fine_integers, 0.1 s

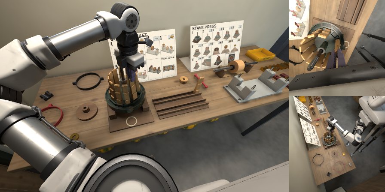R 640 -72 1073, 0 0 -100, -87 -49 0, 7. Base. Camera 245 -20 1416, 63 -17 -76, -26 -96 0
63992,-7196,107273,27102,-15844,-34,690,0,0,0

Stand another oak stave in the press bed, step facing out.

64089,-7221,106373,27103,-15838,-33,0,11,7,1
